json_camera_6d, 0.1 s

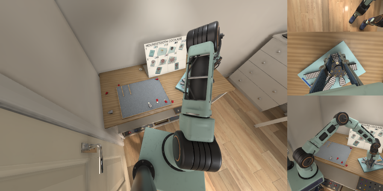R 442 -68 829, 4 55 83, -84 46 -27, 25. Base. Camera 730, 0 -52 -86
{"arm": {"position": [0.442, -0.068, 0.829], "rotation": [0.535, 0.693, -0.483, -0.844, 0.464, -0.269], "gripper": 0.025}, "base": [0.000, 0.000, 0.000]}

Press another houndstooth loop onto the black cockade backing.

{"arm": {"position": [0.442, -0.068, 0.829], "rotation": [0.536, 0.695, -0.480, -0.844, 0.460, -0.276], "gripper": 0.040}, "base": [0.000, 0.000, 0.000]}
